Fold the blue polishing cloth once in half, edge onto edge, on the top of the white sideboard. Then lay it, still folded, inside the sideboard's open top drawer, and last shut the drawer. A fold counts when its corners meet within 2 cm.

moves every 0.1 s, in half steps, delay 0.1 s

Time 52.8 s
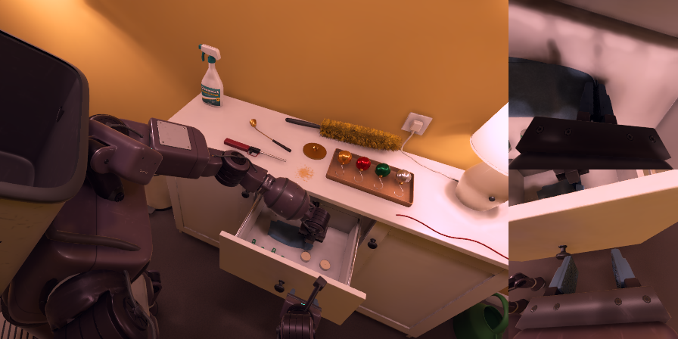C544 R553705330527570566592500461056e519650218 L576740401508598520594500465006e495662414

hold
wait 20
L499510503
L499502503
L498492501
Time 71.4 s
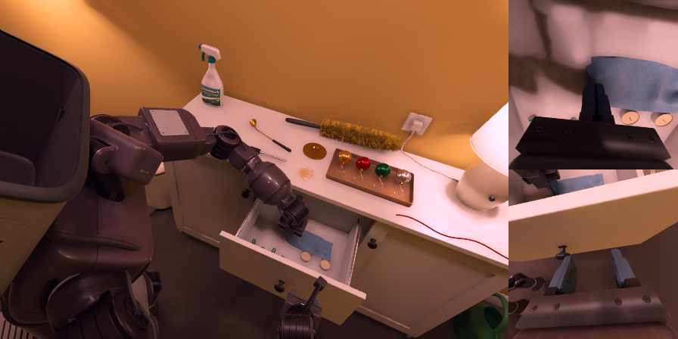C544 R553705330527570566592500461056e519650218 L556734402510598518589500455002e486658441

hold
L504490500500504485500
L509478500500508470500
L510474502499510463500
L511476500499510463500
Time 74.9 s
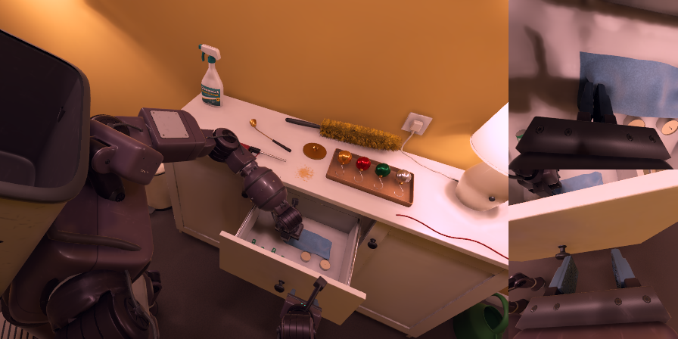C544 R553705330527570566592501461056e519650218 L556738403519594527589495455019e485660440

L499500498500500500509
L498498501
L493492503500500500506
L489482505
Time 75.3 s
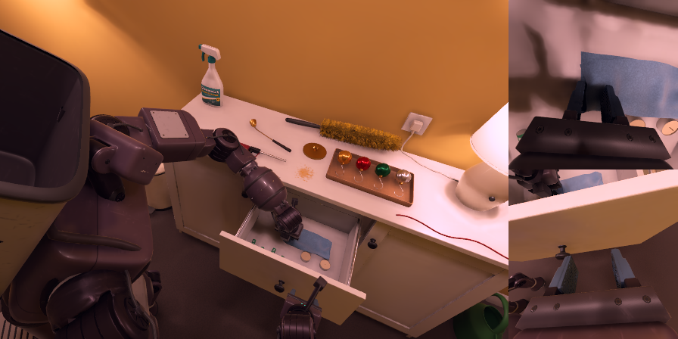C544 R553705330527570566592501461056e519650218 L555738403519594527589495455035e484660441

L486474504500500500513
L489458500
L498446495499500503518
L522434481496496506500
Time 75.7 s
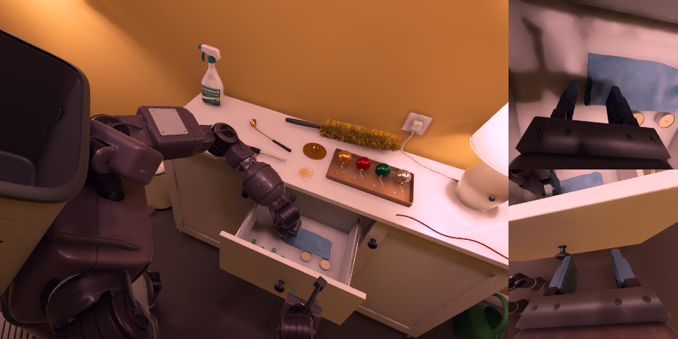C544 R553705330527570566592501461056e519650218 L553730404519594527589495455055e484655445

L545430469493494510523
L554428463494492511500
L549432467494492511500
L530456480494496507500
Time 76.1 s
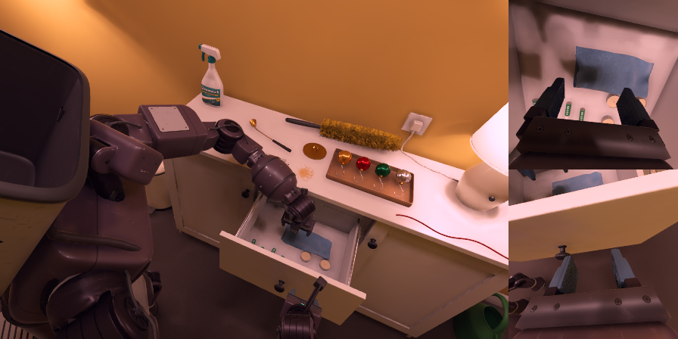C544 R553705330527570566592500461056e519650218 L562715397511597524592500460085e491648437

hold
hold
R500500500 L502500499
L504500498501494497500
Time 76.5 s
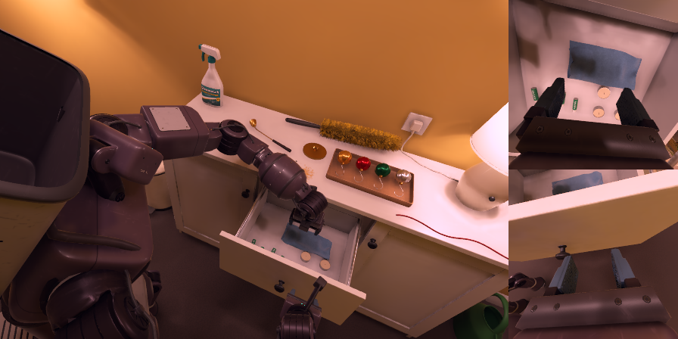C544 R553706330527570566592501461056e519650218 L564712396509597522592501461085e492648436

L508512499499468492500
L514526498495440485500
L517530499494428481500
L516530497494426481497
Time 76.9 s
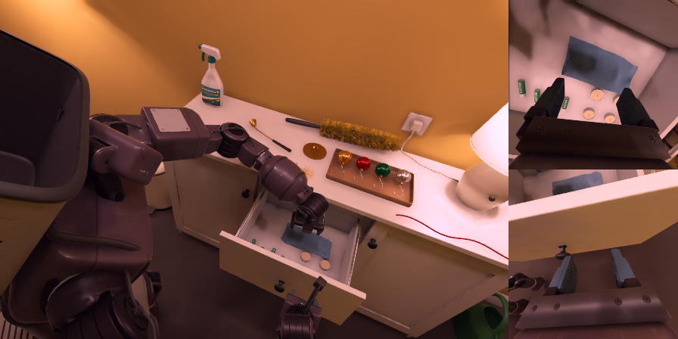C544 R553706330527570566592501461056e519650218 L567715395509597522599493490085e493652433

L516528497496426480500
L518530496496426480500
L519530498494428481500
L518530496494428481496
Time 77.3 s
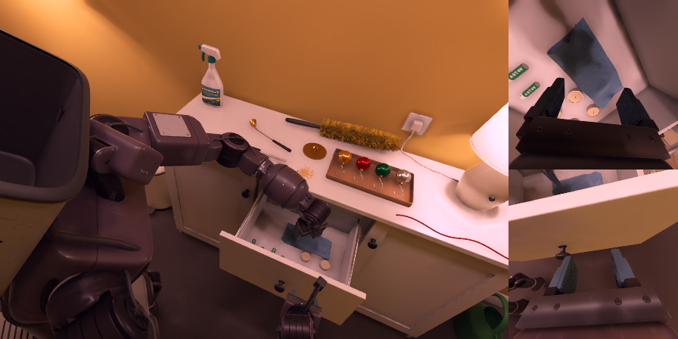C544 R553705330527570566592500461056e519650218 L571721395510597524587480545082e493657426

L515530495496426480500
L516530497496426480500
L518528496495426478500
L516526497494432481500
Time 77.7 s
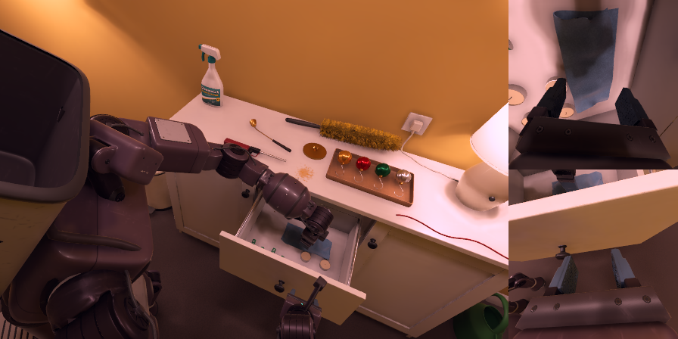C544 R553705330527570566592500461056e519650218 L575728394510596525546473584081e494662418

L510516498497458488500
hold
L500500500
L500500500500500500500
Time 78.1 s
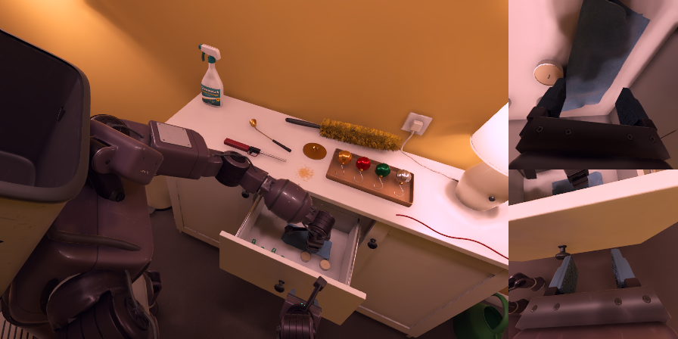C544 R553705330527570566592500461056e519650218 L576731394510596526521473594081e495663415

hold
hold
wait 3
L501498502
hold
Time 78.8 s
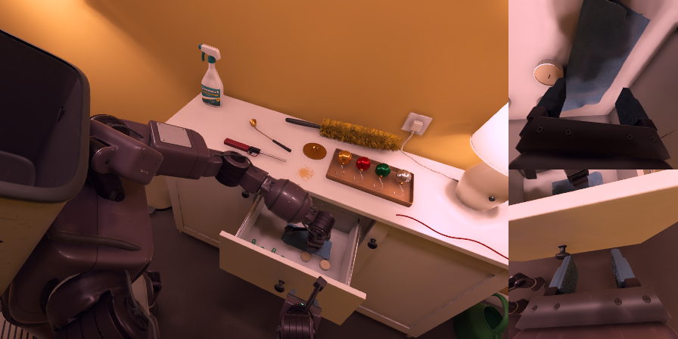C544 R553705330527570566592501461056e519650218 L576731394510596526521473594081e495663415

hold
hold
L525512502489482481489
L548522505481464462500
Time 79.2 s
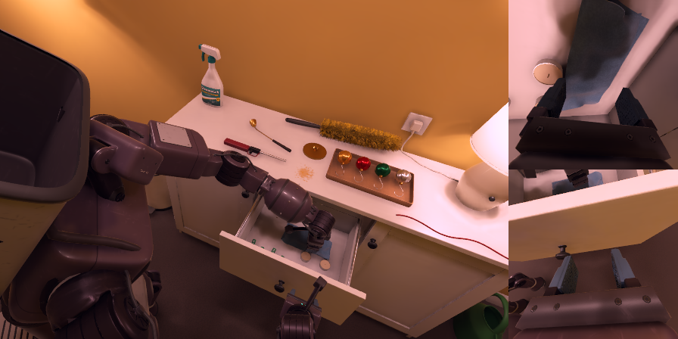C544 R553705330527570566592500461056e519650218 L577731394512596525519473594081e494663414

L535518504485472472500
L513504501
hold
hold
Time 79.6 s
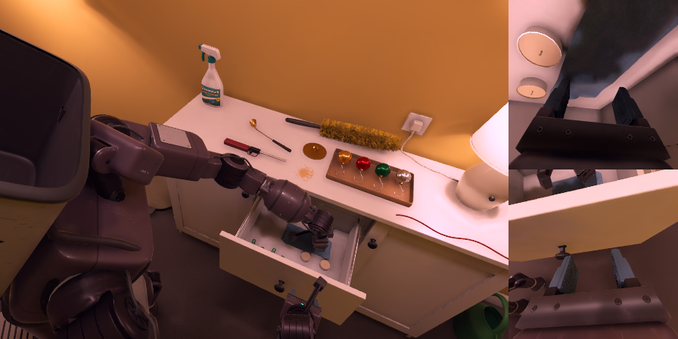C544 R553705330527570566592500461056e519650218 L583733395524595520500480598070e494665414

hold
hold
hold
L465496511504504505500e481512541
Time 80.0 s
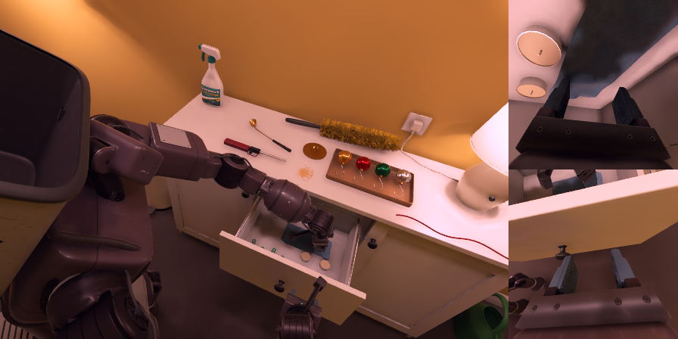C544 R553705330527570566592500461056e519650218 L583733395524595520500480598070e494665414

L427492523507508512500
L408492534508510514500
L407490532509512516500
L405492531510512517500
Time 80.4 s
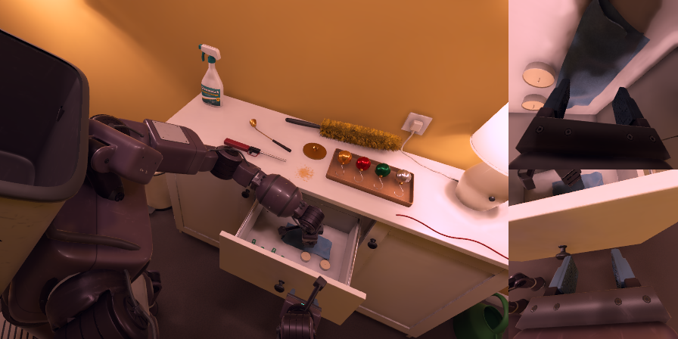C544 R553705330527570566592501461056e519650218 L568732400518596523508475597070e485667432

L405490533510510517500
L403490532509510516500
L407488532509510516500
L435494522507506512500
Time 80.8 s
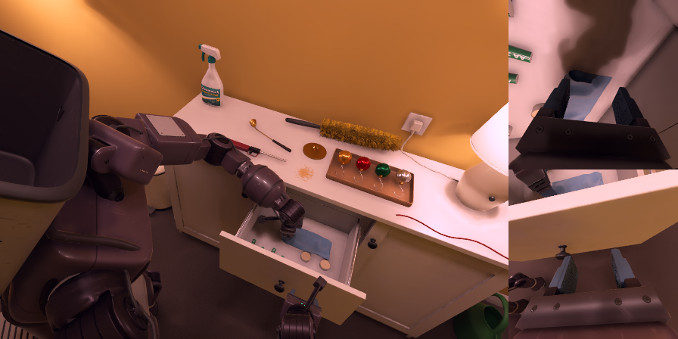C544 R553705330527570566592501461056e519650218 L547729406509595529519470593070e476667447

L475498509
hold
hold
R500498500 L500500500
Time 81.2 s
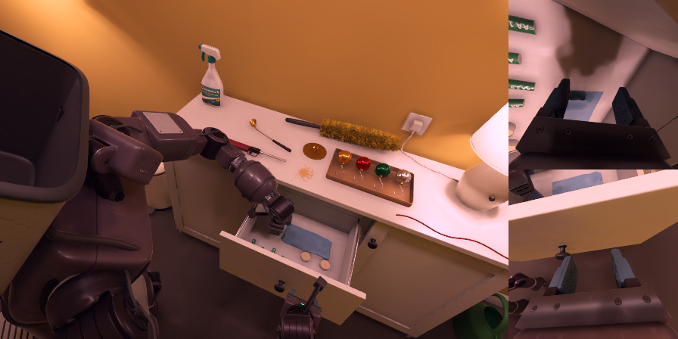C544 R553706330527570566592501461056e519650218 L542729408506595531521468592070e474666449

R502490499 L499504498
R503478501501500497500e491490500 L497506499e494492487
R503468501e485484500 Le488478479
R500466500e484478503 L500496500e489470474
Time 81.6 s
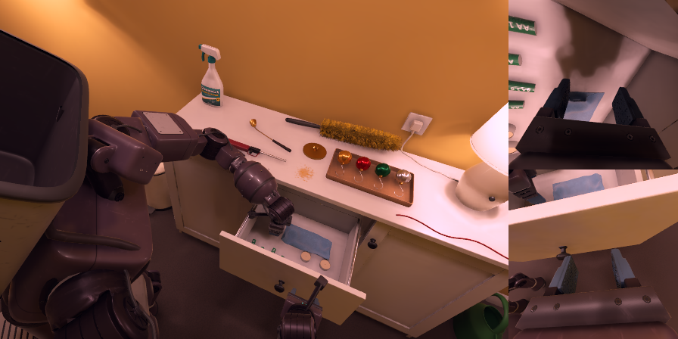C544 R553702330528570566592500461056e517648218 L542730408506595531521468592070e473664447

R497478499e486480504 L499502498e489476474
R497490499499500503500e488486503 L500504500e491480480
R499498498e493492503 L500498500e493486490
R497504499499500503500e496500502
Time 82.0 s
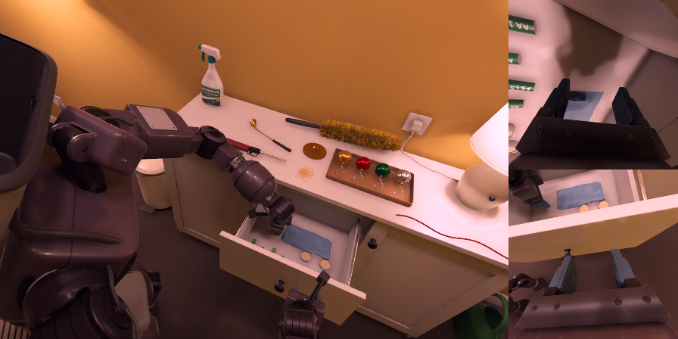C544 R553697330528570566592500461056e515644218 L542728408506595531521468592070e472659442

Re500504500
L501500502
hold
hold
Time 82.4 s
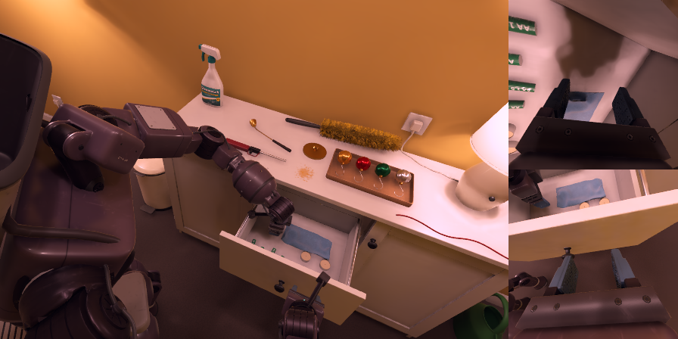C544 R553698330527571565592501461056e515645218 L542729408506595531521468592070e472660442

L510502507504506505483
L519506513510510509466
L524504515512510508500
L524502515512508508460
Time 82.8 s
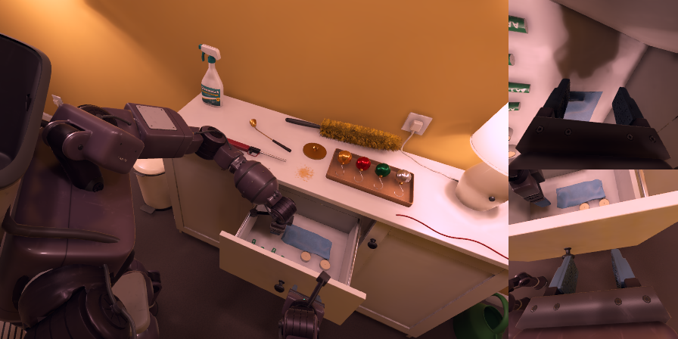C544 R553698330527571565592501461056e515645219 L544730410504593536527465590063e475659439

L523504516512508508463
L523504516512510508465
L523506516510510509500
L522506514510508509487
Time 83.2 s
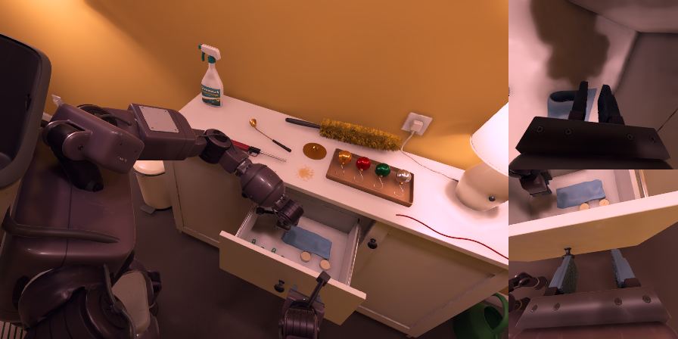C544 R553698330527571565592501461056e515645219 L549731414501590544535459584005e479657433

L515512509509506505500
L507520506505504502500
L502524504
L500526500
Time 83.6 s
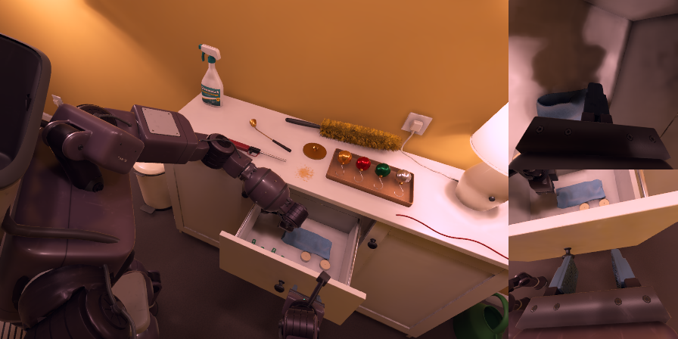C544 R553698330527571565592501461056e515645219 L552735416499588548540456581000e481659428

L500524500
L501518502
L502510504
L503504507
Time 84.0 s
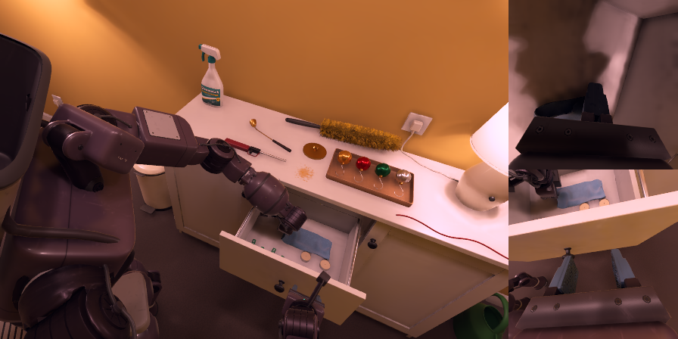C544 R553698330527570566592501461056e515645219 L552739416499588548540456581000e481661426

L503502512
L504502514
L504502514
L504502509
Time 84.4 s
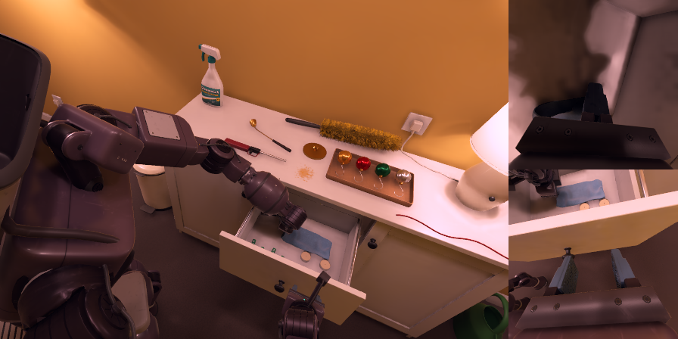C544 R553698330527571566592501461056e515645219 L553739418499588548540456581000e481660426

L503502507
L502500504
L499488503
L497474499498500501500
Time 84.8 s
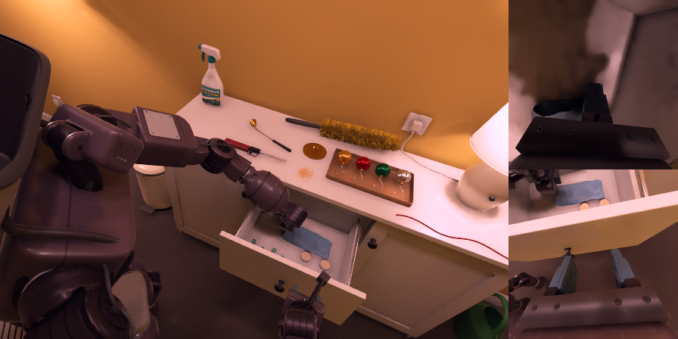C544 R553698330527571565592501461056e515645219 L553738419499588548540456581000e481660427

L487470490494496496500
L473474479490494491500
L465482476486494489500
L467480475486494489500
